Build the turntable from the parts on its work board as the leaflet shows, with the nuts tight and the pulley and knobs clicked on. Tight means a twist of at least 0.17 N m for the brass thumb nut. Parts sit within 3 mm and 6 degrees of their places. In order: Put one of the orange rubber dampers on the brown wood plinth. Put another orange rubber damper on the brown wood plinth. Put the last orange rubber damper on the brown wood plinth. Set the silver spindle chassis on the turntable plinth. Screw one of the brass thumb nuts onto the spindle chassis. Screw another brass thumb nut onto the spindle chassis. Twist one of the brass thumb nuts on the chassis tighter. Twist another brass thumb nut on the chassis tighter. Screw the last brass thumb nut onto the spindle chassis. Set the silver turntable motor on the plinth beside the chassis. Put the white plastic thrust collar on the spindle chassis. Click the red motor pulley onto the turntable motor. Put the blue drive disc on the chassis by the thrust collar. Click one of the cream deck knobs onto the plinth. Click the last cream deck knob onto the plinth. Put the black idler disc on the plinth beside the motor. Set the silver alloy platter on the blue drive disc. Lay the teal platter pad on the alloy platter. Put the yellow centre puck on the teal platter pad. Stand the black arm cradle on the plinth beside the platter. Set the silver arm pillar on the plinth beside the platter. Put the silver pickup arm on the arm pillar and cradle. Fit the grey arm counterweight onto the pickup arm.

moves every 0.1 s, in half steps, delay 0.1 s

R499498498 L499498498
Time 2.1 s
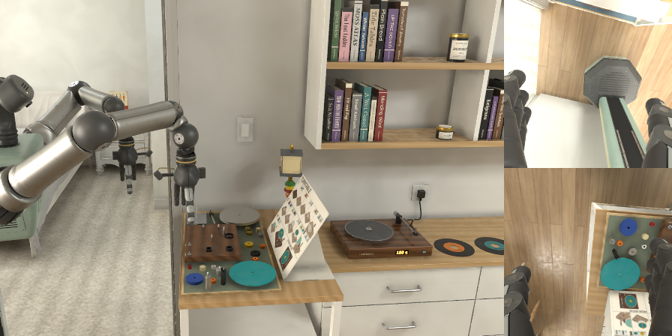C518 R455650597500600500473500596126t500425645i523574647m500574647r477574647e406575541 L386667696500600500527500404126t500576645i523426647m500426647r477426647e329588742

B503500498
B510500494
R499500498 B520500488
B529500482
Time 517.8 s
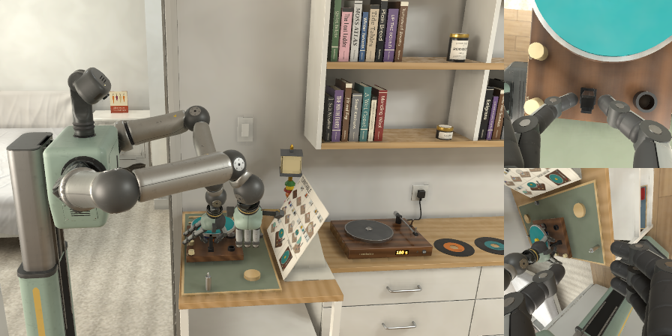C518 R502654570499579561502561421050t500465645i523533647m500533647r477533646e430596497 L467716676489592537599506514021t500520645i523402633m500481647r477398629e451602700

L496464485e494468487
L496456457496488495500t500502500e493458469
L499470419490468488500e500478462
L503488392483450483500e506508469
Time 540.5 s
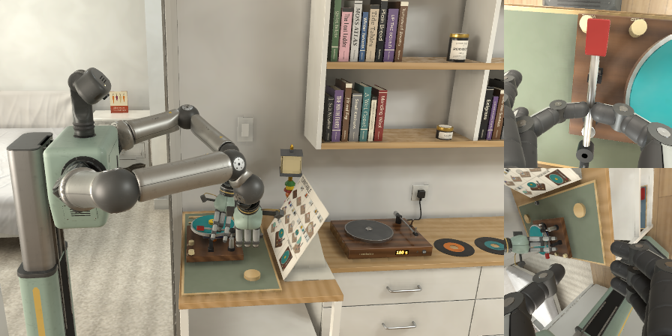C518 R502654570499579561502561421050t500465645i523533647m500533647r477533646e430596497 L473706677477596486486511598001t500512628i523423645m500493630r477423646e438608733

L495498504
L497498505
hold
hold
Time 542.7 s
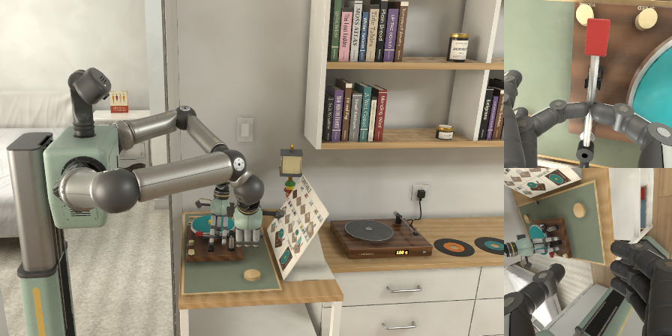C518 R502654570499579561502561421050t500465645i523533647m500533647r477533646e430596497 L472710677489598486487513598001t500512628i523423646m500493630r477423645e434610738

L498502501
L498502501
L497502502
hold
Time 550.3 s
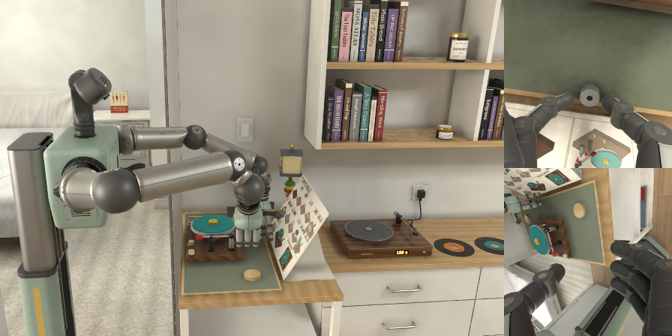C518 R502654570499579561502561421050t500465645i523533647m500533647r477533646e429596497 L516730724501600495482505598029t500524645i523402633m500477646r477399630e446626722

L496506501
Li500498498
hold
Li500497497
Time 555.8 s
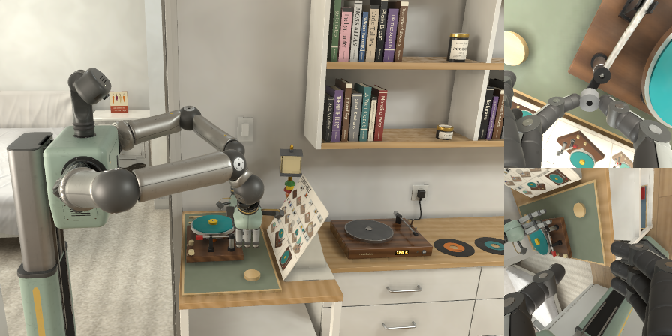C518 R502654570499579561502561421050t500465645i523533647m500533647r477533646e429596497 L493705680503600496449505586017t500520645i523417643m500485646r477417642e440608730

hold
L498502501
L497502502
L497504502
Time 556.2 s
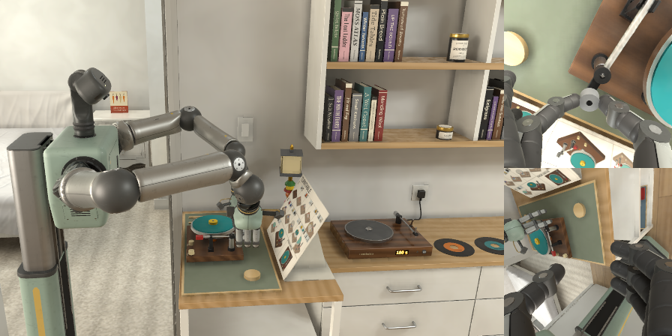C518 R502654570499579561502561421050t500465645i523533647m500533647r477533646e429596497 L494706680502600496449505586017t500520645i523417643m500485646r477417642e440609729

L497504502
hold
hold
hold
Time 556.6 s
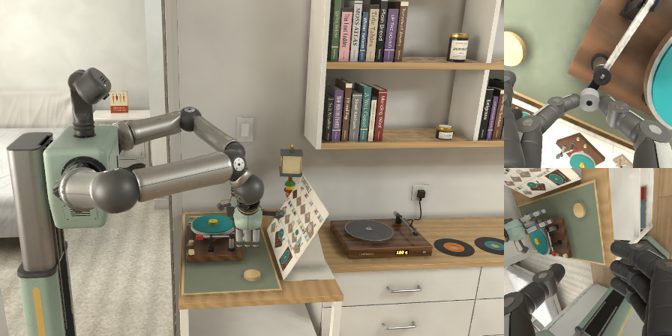C518 R502654570499579561502561421050t500465645i523533647m500533647r477533646e429596497 L494707680502600496449505586017t500520645i523417643m500485646r477417642e440609729

L496500501
L496504501
L497506502
L497506502
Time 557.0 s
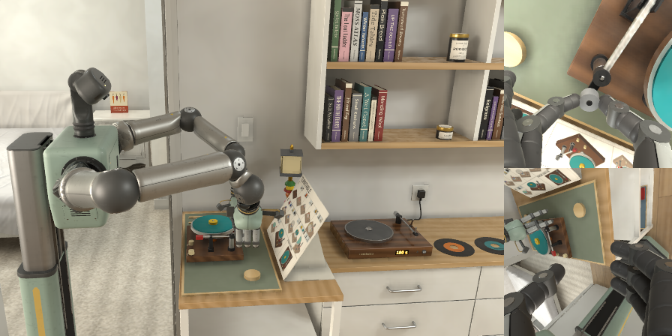C518 R502654570499579561502561421050t500465645i523533647m500533647r477533646e429596497 L493708680502600496449505586017t500520645i523417643m500485646r477417642e440609730

L497504502
L498504501
L498502501
Lt500496499m500505499
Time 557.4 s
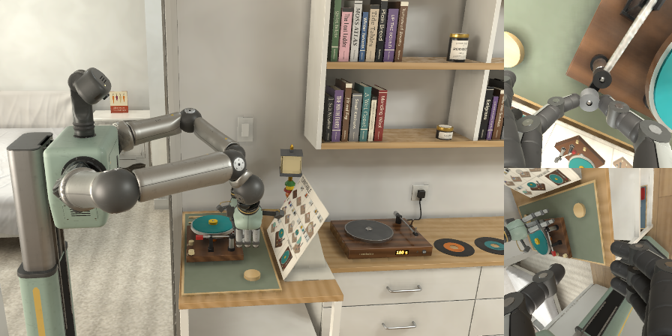C518 R502654570499579561502561421050t500465645i523533647m500533647r477533646e429596497 L494709680502600496449505586017t500520645i523417643m500485646r477417642e441610730

Lt500499500m500502500
L497500502t500501500m500500499
Lm500500499
Lt500501500m500499500
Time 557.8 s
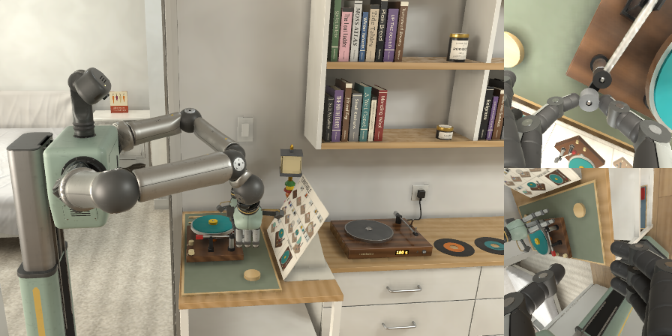C518 R502654570499579561502561421050t500465645i523533647m500533647r477533646e429596497 L493709680502600496449505586019t500520645i523417643m500484646r477417642e441610730

Lt500501500m500499500
Lt500504500m500497500
Lm500496500
Li500496498m500496500r500496498
Lt500501500i500488493r500489494
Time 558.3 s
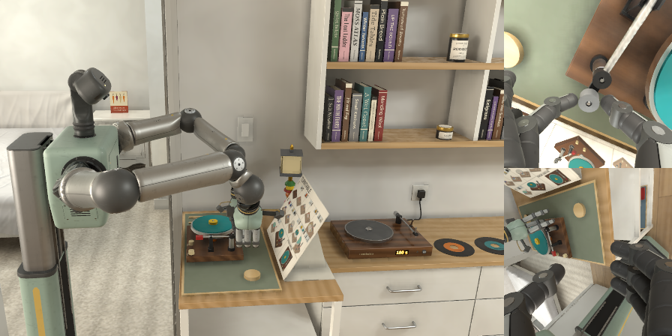C518 R502654570499579561502561421050t500465645i523533647m500533647r477533646e429596497 L493709680502600496449505586026t500524645i523417643m500480646r477417642e441611730

Li500488492m500498501r500487492
Li500490493r500488491
Lm500499500r500490492
Li500495496
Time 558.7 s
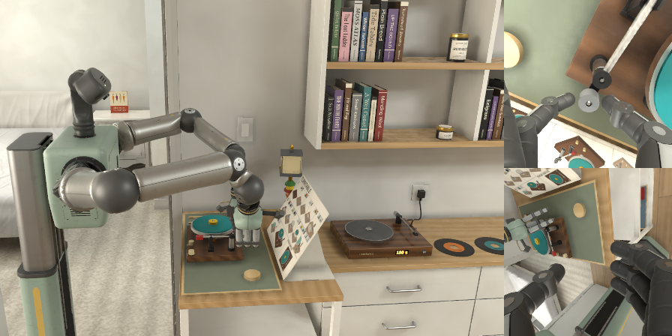C518 R502654570499579561502561421050t500465645i523533647m500533647r477533646e429596497 L493709680502600496449505586029t500524645i523407637m500478647r477404634e441611730

hold
L498494501i500496497r500498498
L498476501
L494450499t500502500i500496497m500498500
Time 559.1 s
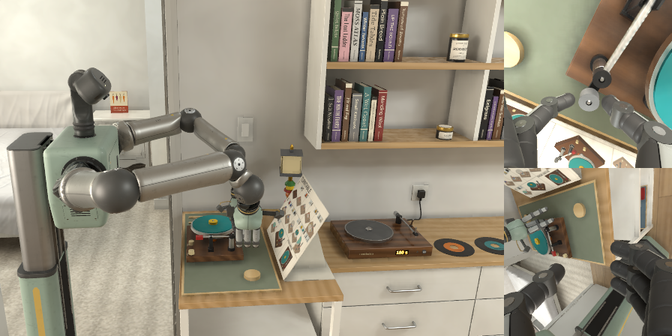C518 R502654570499579561502561421050t500465645i523533647m500533647r477533646e429596497 L494708680502600496449505586029t500524645i523404635m500478646r477398630e441610730

L487424493t500505500i500496496m500494500e490452500
L476408489t500508500i500496496m500491500e485428494
L461414483t500511500m500489500e479430499
L451430480t500512500m500489500e476436499
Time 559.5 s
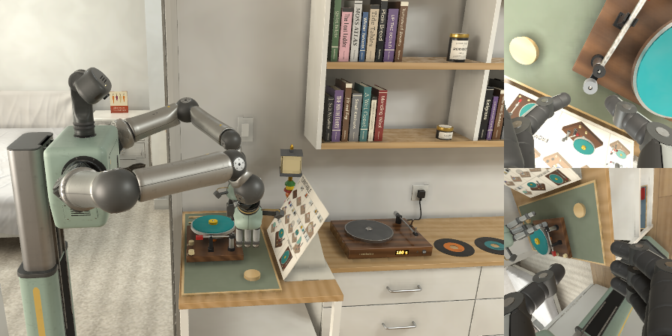C518 R502654570499579561502561421050t500465645i523533647m500533647r477533646e429596497 L490692678503600496449505586040t500530645i523402633m500471646r477398629e438600730

L458450485t500513500i500494494m500488500e480452498
L473466491t500510500m500491500
L485482497m500494500
Li500496496
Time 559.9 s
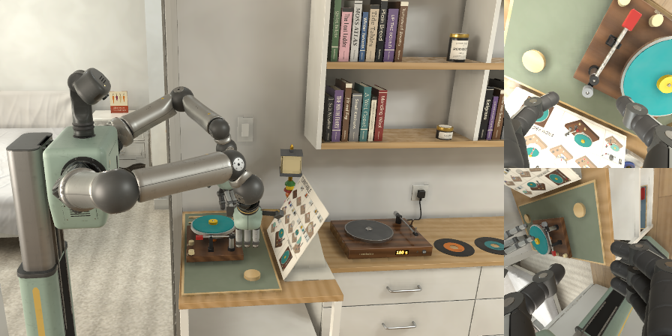C518 R502654570499579561502561421050t500465645i523533647m500533647r477533646e430596497 L483682675503600496449505586065t500542645i523401632m500459646r477398629e433590731

hold
L497498500
hold
hold
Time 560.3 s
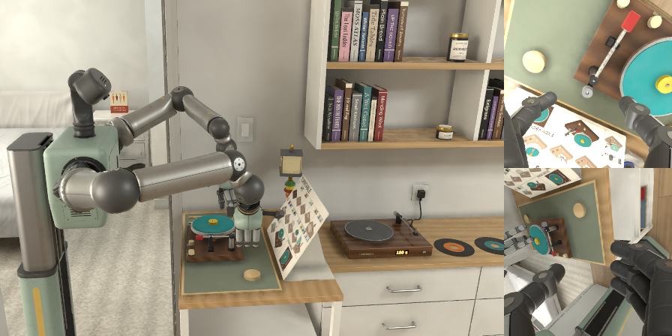C518 R502654570499579561502561421050t500465645i523533647m500533647r477533646e430596497 L482682675502600496449505586068t500544645i523402633m500458646r477398629e433589731

Li500496496
hold
hold
hold
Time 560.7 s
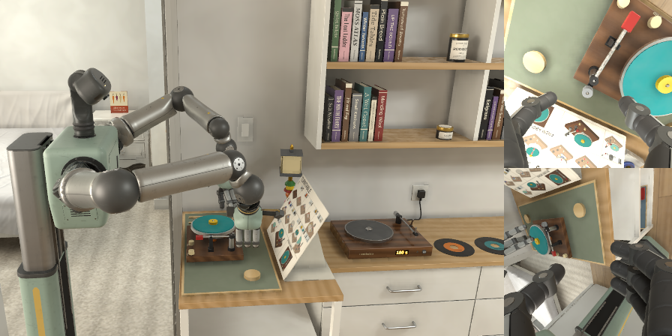C518 R502654570499579561502561421050t500465645i523533647m500533647r477533646e430596497 L482682674502600496449505586069t500544645i523402633m500458646r477398629e433589731

Li500496496
hold
hold
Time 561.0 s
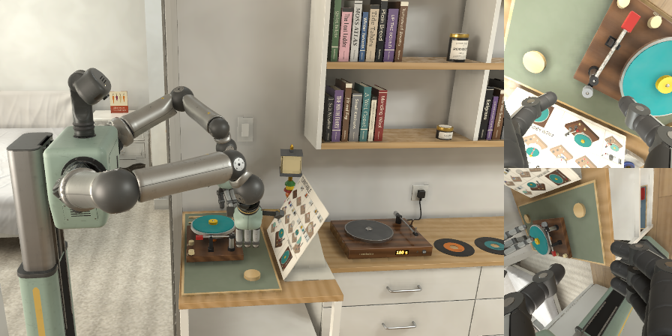C518 R502654570499579561502561421050t500465645i523533647m500533647r477533646e430596497 L482682674502600496449505586069t500544645i523402633m500458646r477398629e433589731

hold
Li500496496
hold
hold
hold
Li500496496
hold
hold
hold
Li500496496
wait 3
Li500496497
hold
hold
Li500496496
hold
Li500496497
Li500498498
Li500496497
hold
Li500499499
done
